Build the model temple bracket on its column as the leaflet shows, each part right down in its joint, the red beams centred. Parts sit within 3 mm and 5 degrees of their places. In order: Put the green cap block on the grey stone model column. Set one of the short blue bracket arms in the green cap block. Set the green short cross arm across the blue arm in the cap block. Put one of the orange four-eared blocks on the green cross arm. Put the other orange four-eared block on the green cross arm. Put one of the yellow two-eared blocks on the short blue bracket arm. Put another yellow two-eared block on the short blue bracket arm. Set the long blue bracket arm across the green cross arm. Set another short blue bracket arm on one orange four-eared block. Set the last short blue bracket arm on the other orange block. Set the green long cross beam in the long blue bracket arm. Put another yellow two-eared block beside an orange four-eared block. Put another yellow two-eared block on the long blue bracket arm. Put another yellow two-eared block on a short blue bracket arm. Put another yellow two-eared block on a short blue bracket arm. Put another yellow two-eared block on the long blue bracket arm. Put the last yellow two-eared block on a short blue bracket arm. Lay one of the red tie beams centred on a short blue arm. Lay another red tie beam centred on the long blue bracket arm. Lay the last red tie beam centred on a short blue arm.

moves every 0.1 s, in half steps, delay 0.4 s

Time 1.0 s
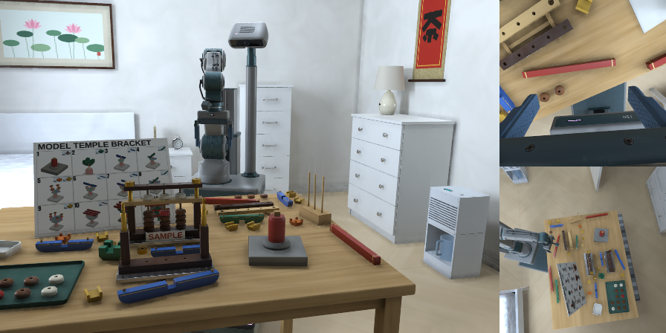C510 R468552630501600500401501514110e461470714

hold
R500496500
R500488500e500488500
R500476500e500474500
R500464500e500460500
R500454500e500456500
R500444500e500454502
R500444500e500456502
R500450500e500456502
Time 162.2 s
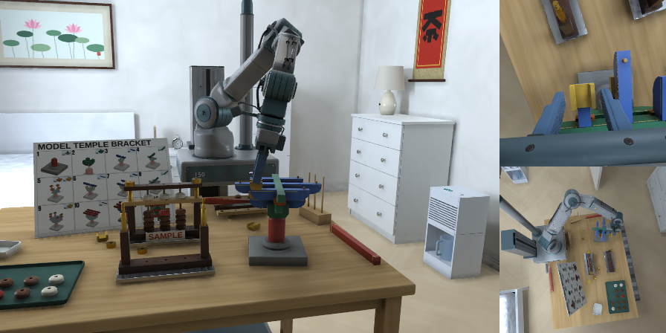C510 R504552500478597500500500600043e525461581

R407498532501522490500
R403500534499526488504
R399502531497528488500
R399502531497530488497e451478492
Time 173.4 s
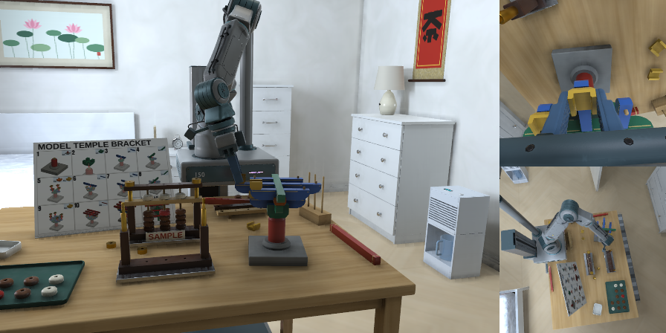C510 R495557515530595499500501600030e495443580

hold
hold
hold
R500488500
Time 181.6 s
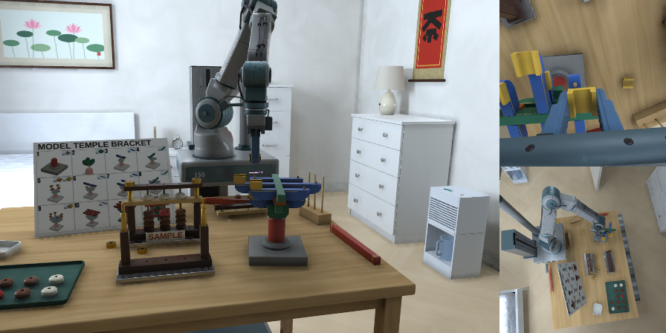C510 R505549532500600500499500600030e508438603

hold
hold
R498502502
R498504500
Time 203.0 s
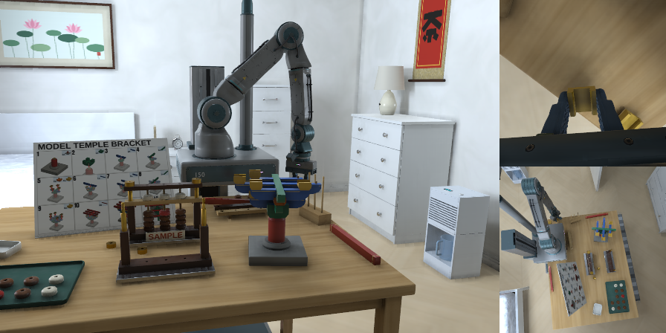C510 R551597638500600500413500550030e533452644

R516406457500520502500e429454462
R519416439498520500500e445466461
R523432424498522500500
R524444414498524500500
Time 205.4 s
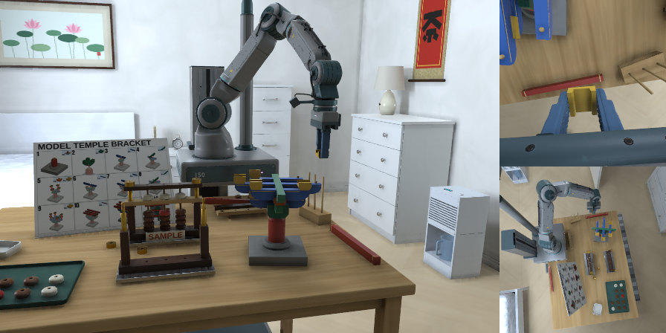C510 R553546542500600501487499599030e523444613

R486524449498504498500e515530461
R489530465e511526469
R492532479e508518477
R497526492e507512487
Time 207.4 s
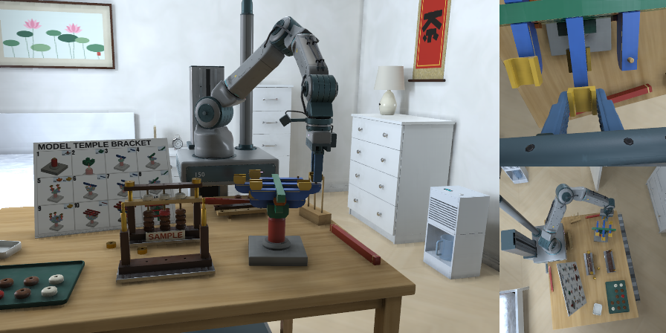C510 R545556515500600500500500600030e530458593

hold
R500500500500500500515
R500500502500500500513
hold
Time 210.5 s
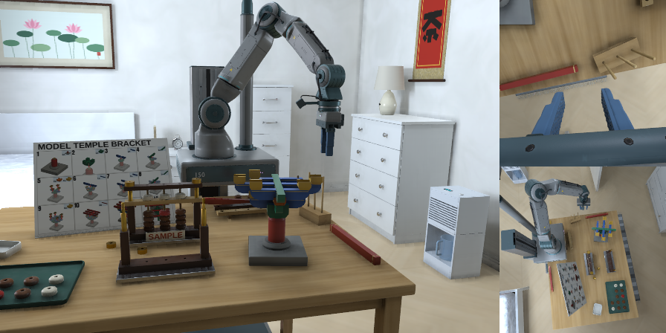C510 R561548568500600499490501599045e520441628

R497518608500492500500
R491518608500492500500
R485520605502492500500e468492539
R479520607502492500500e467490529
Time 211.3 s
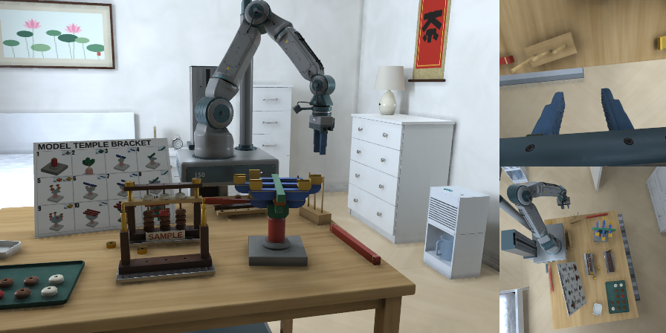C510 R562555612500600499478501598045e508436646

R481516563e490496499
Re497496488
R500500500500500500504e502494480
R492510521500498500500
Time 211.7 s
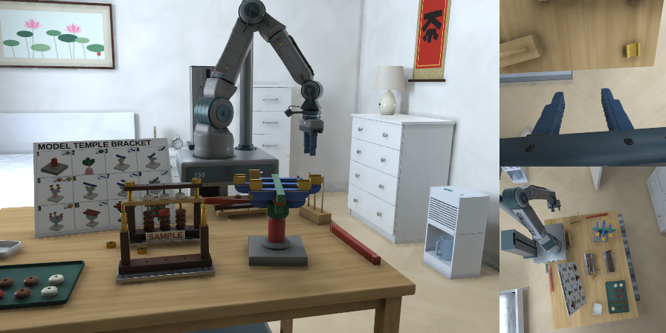C510 R557560634500600499473501596045e502434649

R479526560500496500497
R471546584500494500500e516512525
R469562582500494500500e534520521
R472576564e553528517
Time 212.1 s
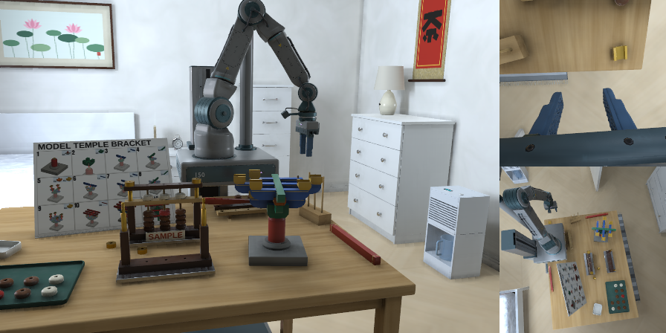C510 R555561639500600499472501596049e501433648

R476586546502496500500e566540526
R479586528502496500500e570546530
R483582511e568548526
R488572501500498498500e563546514
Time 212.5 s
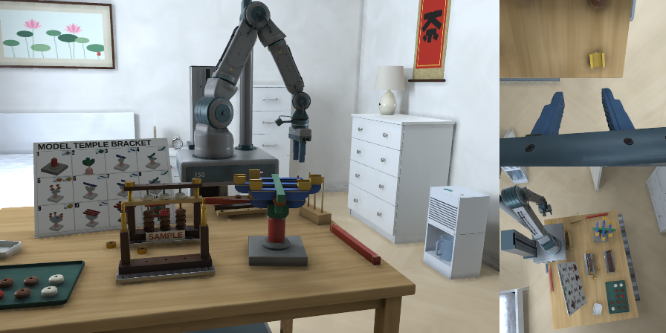C510 R550572655500600499469501595046e504435652

R492562499e558542499
R494548499e551536492
R496536498e541528490
R496522498e525518490
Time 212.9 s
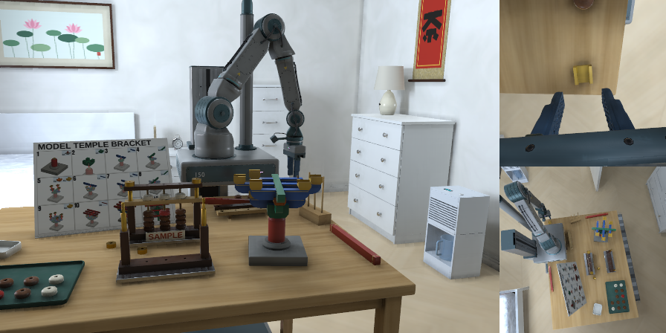C510 R546589660500600499467501594046e518444658

R498510500e511508493
Re502502498
hold
hold
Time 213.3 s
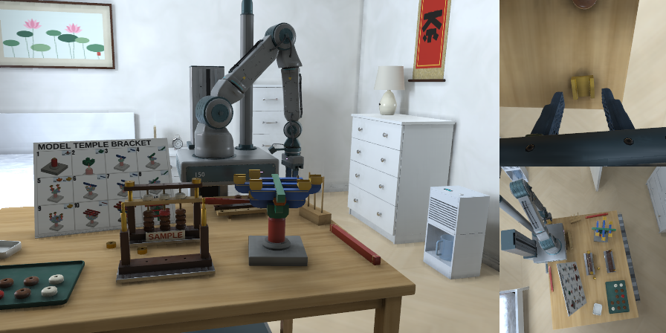C510 R545598659501600499466501594046e528452658

R500502500500500500503
R500508500
R500516500500500502495
R500524500
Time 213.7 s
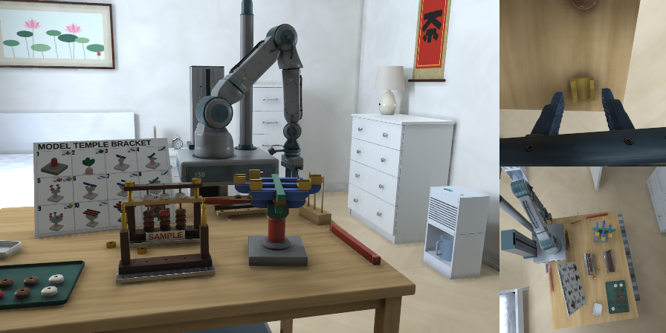C510 R545599660501600499466501594046e530453657

R500526500
R500526500
R498522500
R500518498
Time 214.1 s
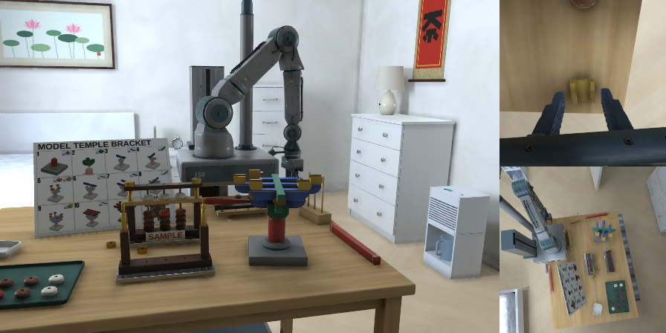C510 R545601660500600499466501594044e531454657

R500514500
R500508500
hold
hold
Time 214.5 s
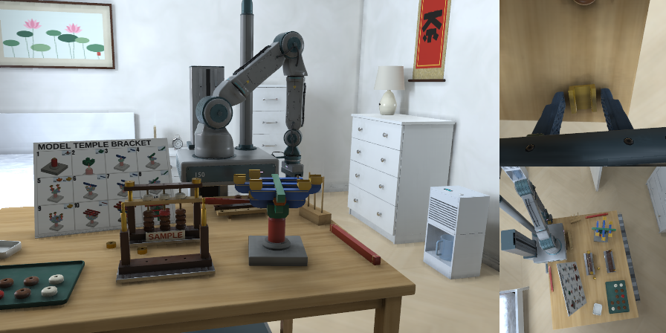C510 R545606660500600499466501594044e536459656

R500500500500500500495
R500500500
R500500500500500500495
hold
R500500500500500500495
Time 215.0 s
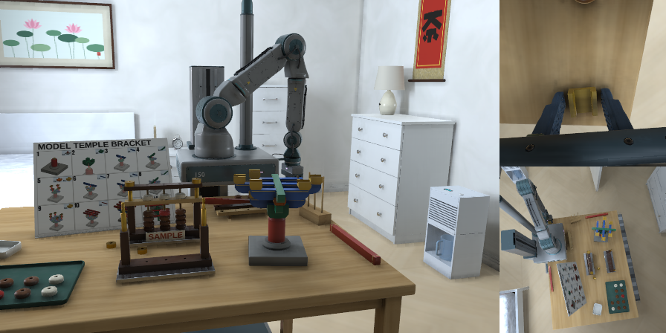C510 R545608659500600499466501594044e538461656

hold
R498500500500500500495
hold
hold
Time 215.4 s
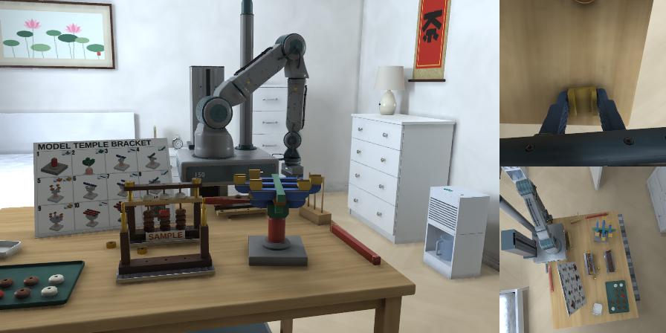C510 R545608660500600499466501594033e538461656

hold
hold
hold
hold
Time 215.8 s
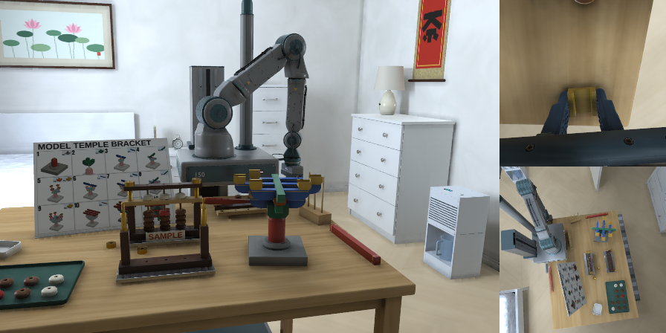C510 R545608660500600499466501594030e538461656

hold
R502486500
R504472500
R504456500
R504446500e454454498
R506434501e442446495
R506424501500502500500e430440498
R506410503e414436499
R508400499500504500500e406436492
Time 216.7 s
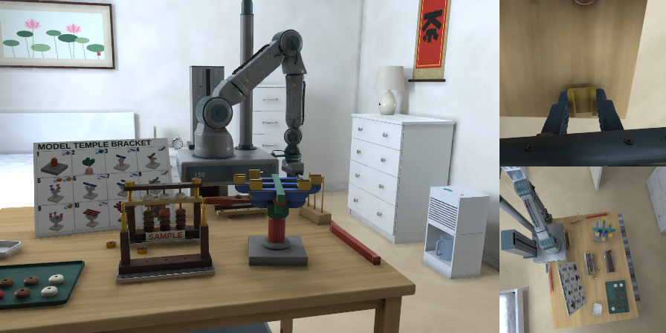C510 R545603660500600499466500594030e534457657

R514396483500506502500
R519398468500506502500
R523412446498506500500e431462468
R526426426498506500500e449474467
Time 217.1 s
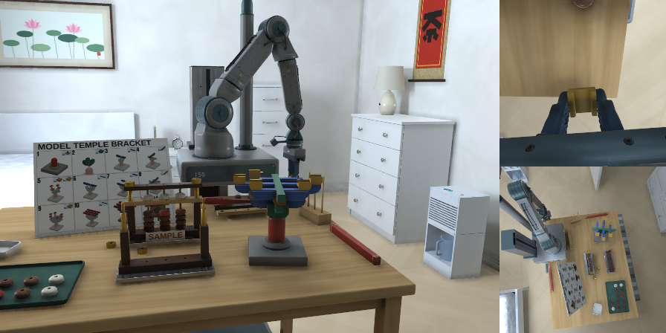C510 R547587660500600500467500594030e520444656

R530442412500506500500
R533452402500508500500
R531464396500508500500
R531472394498508500500
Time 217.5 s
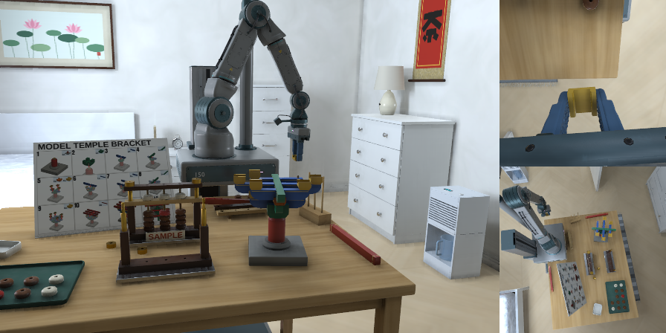C510 R550567654500600500471500596030e502434650

R529476392498508500500
R525476394498508500500
R517478393500508500500
R511480393500508500500
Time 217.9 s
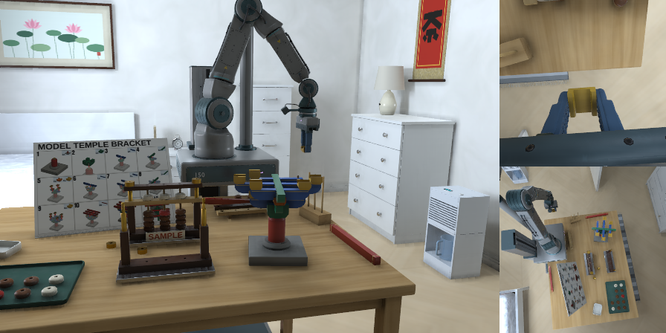C510 R556557635500600500476500597030e498431641

R506482390500508500500
R498482389498508500500
R487484391498508500500
R479486390500508500500
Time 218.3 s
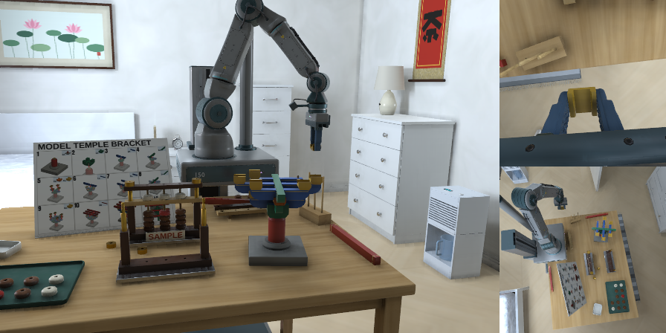C510 R561552613500600500481500598030e501431635

R469490393500506500500
R461492394500506500500
R455492398498508500500
R453494398498508500500
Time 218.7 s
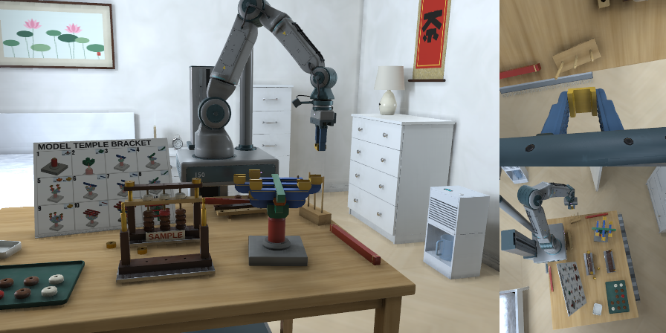C510 R560548590500600500487500599030e504432629

R453496398500506500500
R453496398500506500500
R454498400
R458502408498504500500
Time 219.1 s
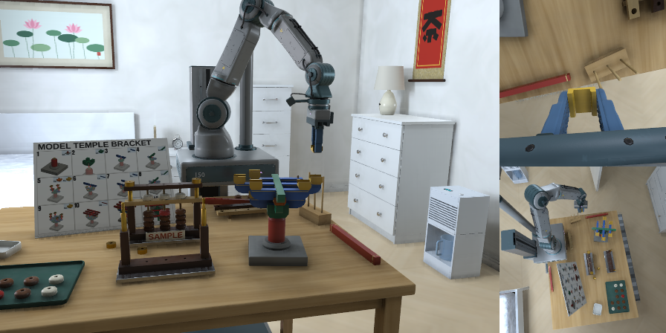C510 R552546568500600500492500600030e506433621

R463508416498504500500
R468514429
R475524446500502500500
R481532460
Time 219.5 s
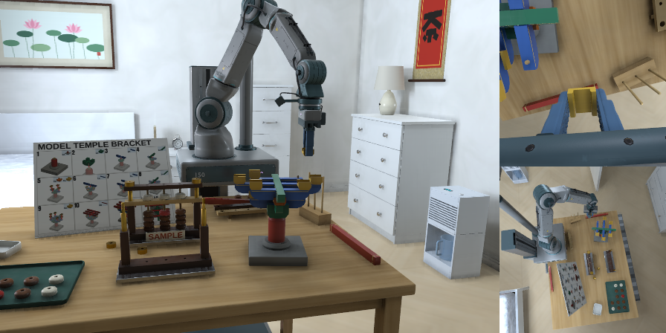C510 R543545548500600500496500600030e508436612

R490534477
R495528490
R498516498
hold
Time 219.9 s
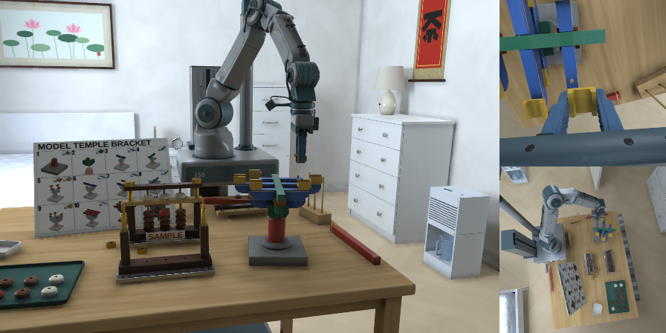C510 R536548533500600500498500600030e511440602

hold
hold
R502502500
R502504502500500502500
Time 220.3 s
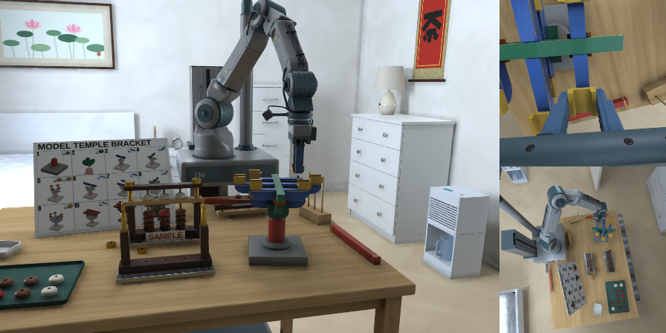C510 R534554530500600500498500600030e514443598

R502506502
R500508502
R500508500
R500508500
R500506500
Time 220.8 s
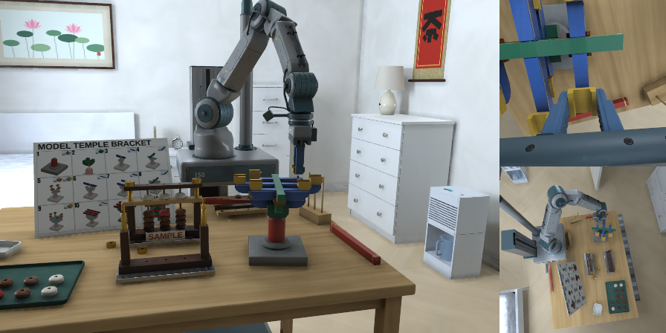C510 R535555530499600500498500600030e514443598

R498508500
R500508498
R500508500
hold
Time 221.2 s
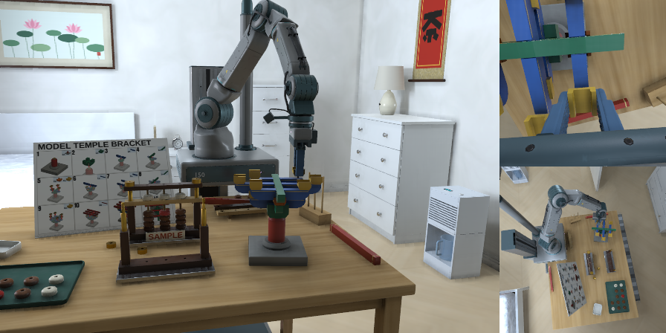C510 R535556530499600500498500600030e515444598

hold
R500500500
hold
R500500500500500500515
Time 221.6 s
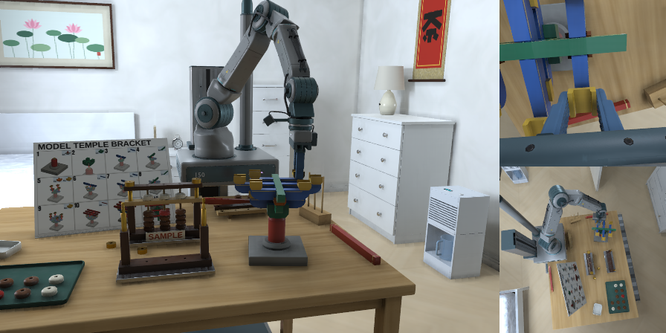C510 R535558530499600500498500600030e516444597

R500500500500500500513
hold
hold
hold
hold
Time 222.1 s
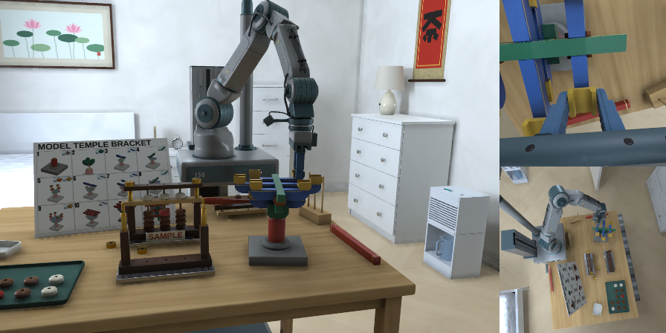C510 R535558530499600500498500600046e516444597

R500488500
R500474500
R500460500500498500500
R504454498500496500500
R524452498500486500500
R544458500500474500500
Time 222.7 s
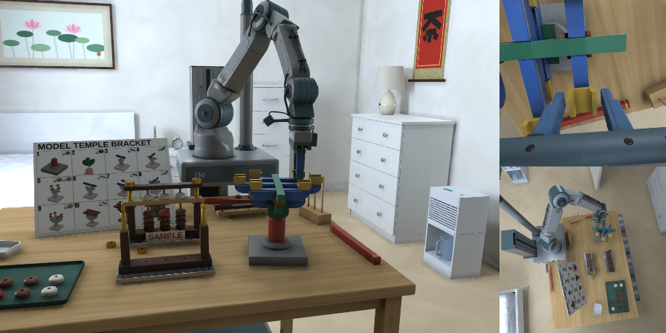C510 R535557530499600500498500600043e515444597

R562474501500464500500
R566490502500462500500
R564500502500460500500
R558504501500460498500
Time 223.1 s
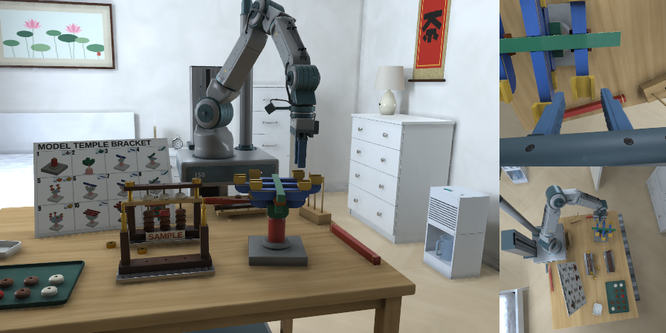C510 R537549530499600499494501600043e513441600

R554506501500460498500
R550508500500462500500
R550512500500460500500
R546518500500460498503
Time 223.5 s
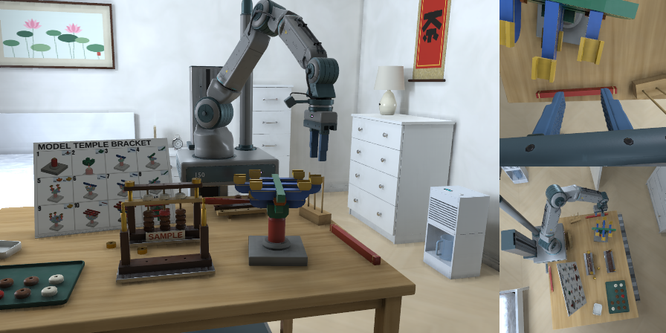C510 R550545530499600499468500595043e516443600

R542524500500460498500
R538528499500462500495
R536532501500462500500
R530534501500460500500
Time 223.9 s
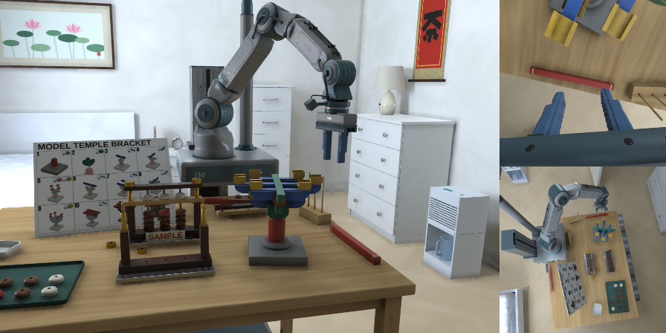C510 R560547531500600499443500582043e519447597

R524538500500460498500e519522488
R522542500500460498500e519524486
R518546500500462500500e516524483
R514548499500462500500
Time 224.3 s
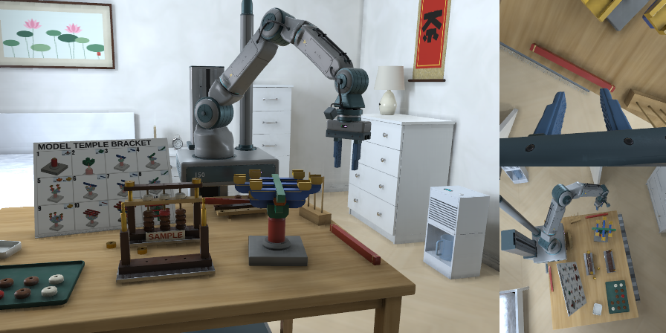C510 R569552531500600500423500563042e523451594

R510548501500460500500
R508550501500460500500
R506552501500460498500
R504556500500462498503
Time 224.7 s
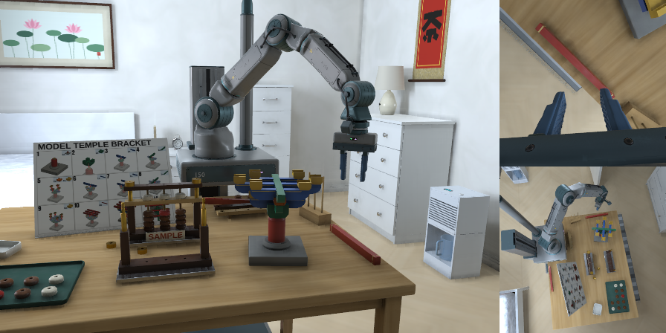C510 R573562531500600500407500536042e527457589

R500560500500462500500
R500564500500462500495
R498570500500462500500
R498572500500466500500
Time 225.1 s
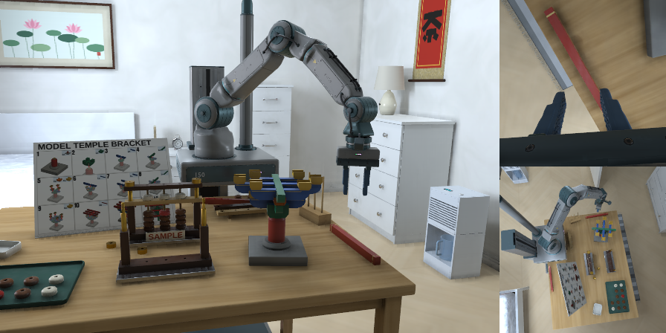C510 R575571531501600500401501512042e529461586

R500566500500478500500
R502556500500490498500
R500544502
R498534502
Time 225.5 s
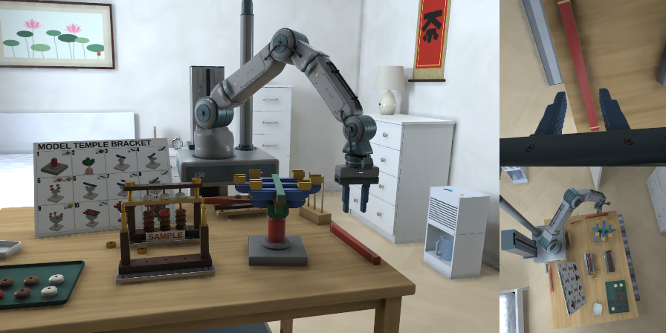C510 R575584532501600501401501484040e530468580

R500518500
hold
hold
hold
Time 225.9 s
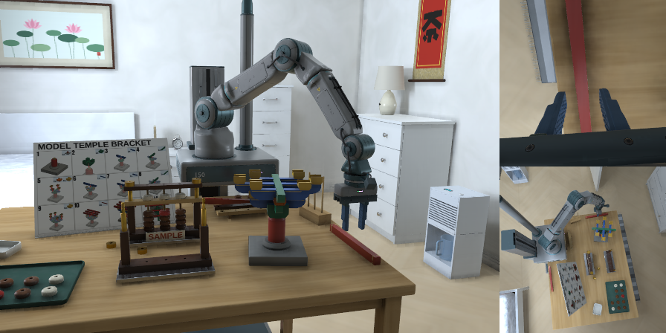C510 R575596532501600501403501474040e533475576

R500508502498500502503
R502516502498498502496
R502524504
R502524502
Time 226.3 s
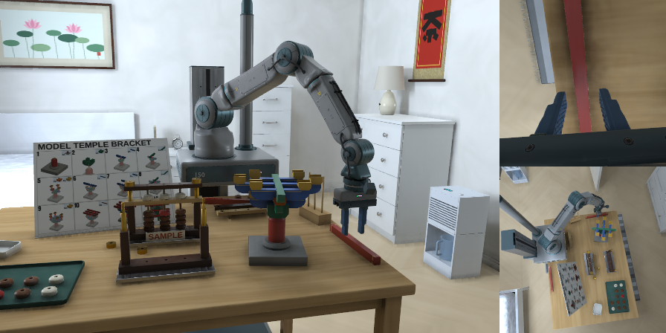C510 R575599532501600501403501474040e533476575

R500524500498500500500
R502522500
R500518500
R500514500
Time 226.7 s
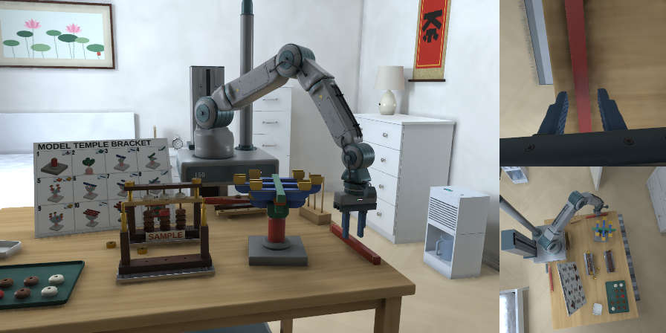C510 R575602532500600500404500474036e534478576

R500508500
hold
hold
R500500500500500500493
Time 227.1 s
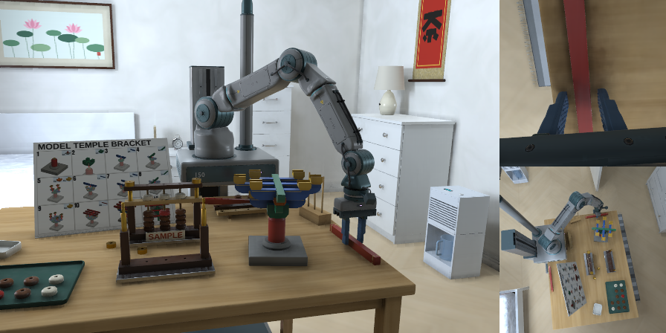C510 R575606532500600499404500474036e536481575

hold
hold
R498498500500500500493
hold
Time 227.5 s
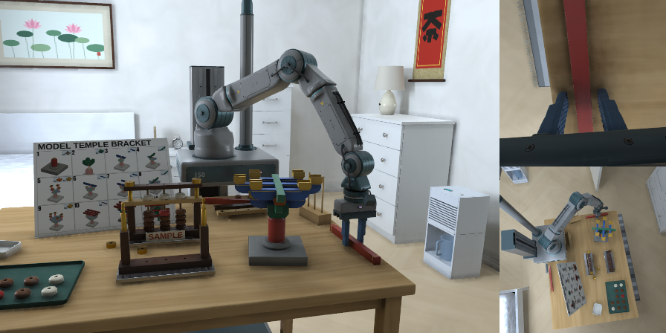C510 R575607532500600499404500474036e536482575

R500500500500500500493
hold
R500500500500500500493
hold
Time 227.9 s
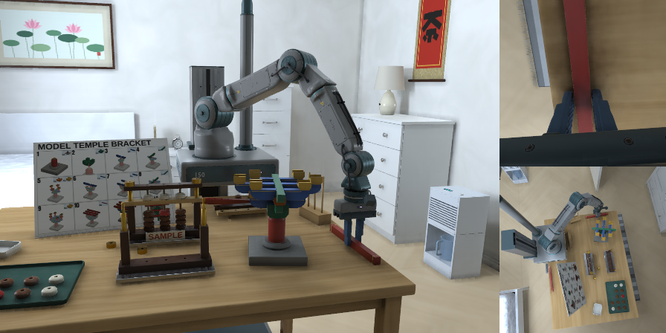C510 R575607532500600499404500474022e536482575

R500500500500500500493
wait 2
R500488500
R500474502
R500458502
R500448502
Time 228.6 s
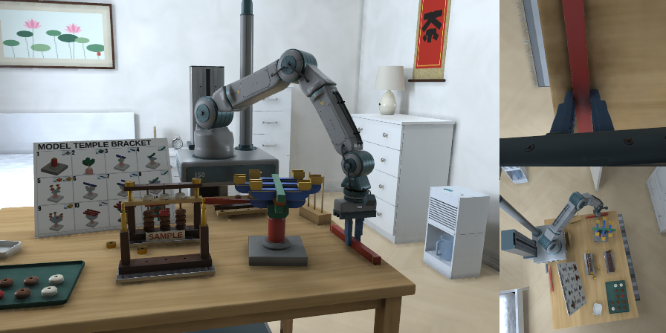C510 R575607532500600499404500474017e536482575

R500438500
R500428500
R498414500
R498404498
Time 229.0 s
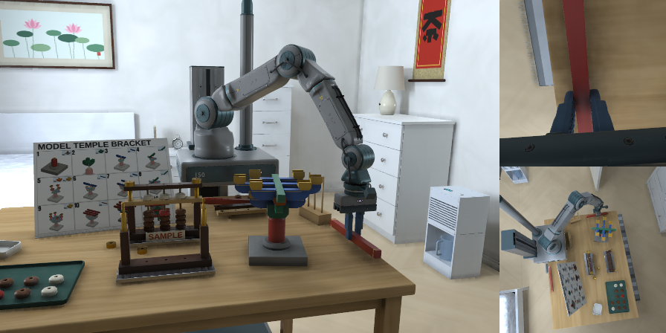C510 R575601532500600499404500474017e535479576

R498398498502510500500
R500400498502520500500
R500406498500530500500
R500414498500536500500
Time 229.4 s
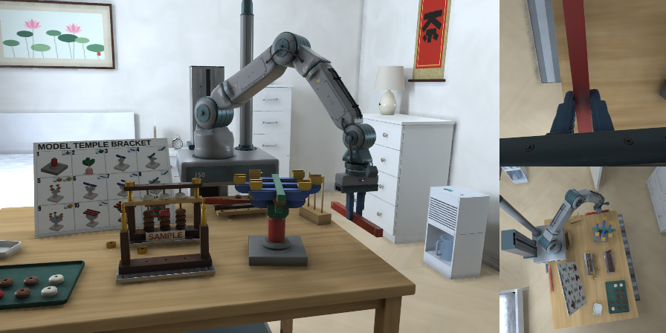C510 R575586532500600499404500474017e531469580

R496422498500538500500
R494430497500538500500
R488436495500538500500
R485440491500538500500
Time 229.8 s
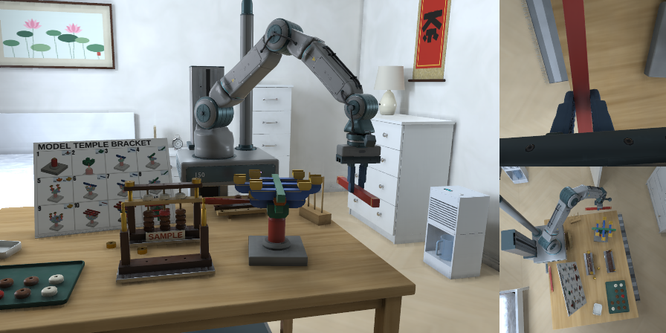C510 R575566532500600499401500489017e526459585

R479446488502538500500
R473452486502538500500
R468460481500538502500
R464466479500540502500
